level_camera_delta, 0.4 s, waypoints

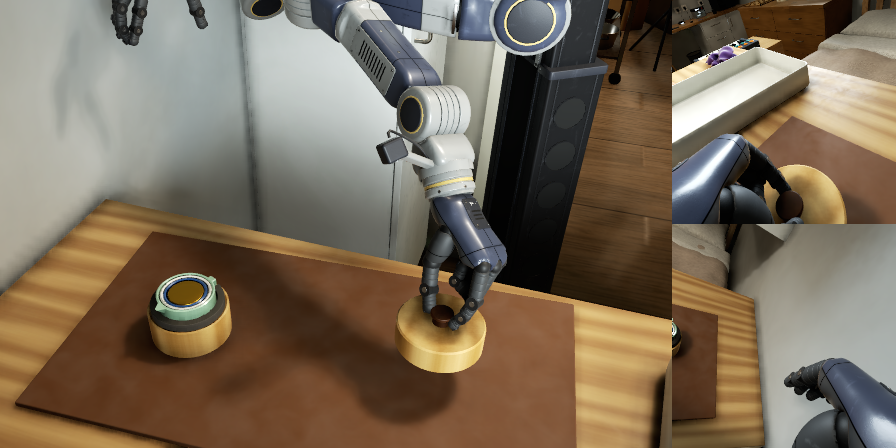R -248 366 985, 0 100 -7, -74 -5 -67, 96, tips 15 -12 123, 21 106 124, 4 106 125, -13 107 122, -28 104 102. L 130 562 591, -28 92 -28, -71 0 71, 12, tips 15 -28 124, 15 -64 125, 7 -45 63, -10 -43 56, -22 -42 51. Camera 676, 0 59 81, 100 0 0

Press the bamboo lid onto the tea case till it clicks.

R500500501500500500500 L346471536502543498488t502483494i503517494m500500500r500501500l501501501
